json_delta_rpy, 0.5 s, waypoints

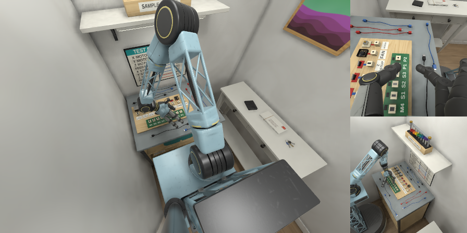R 503 -16 130, -2 -74 -67, -100 2 1, 37, tips 0 -31 176, 30 124 158, 0 29 177, -30 124 158. Base. Camera 4 178 899, 50 -20 -84, -37 -93 0

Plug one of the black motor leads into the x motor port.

{"arm": {"position": {"x": -48.8, "y": -58.3, "z": -34.4}, "rotation": {"roll": -5.7, "pitch": 0.4, "yaw": -1.0}, "grip": 0.12, "thumb": {"thumb_x": 0.0, "thumb_y": 3.0, "thumb_z": 0.5}, "index": {"index_x": 0.0, "index_y": 1.6, "index_z": -0.7}, "middle": {"middle_x": 0.0, "middle_y": -3.6, "middle_z": 1.0}, "ring": {"ring_x": 0.0, "ring_y": 1.6, "ring_z": -0.6}}}
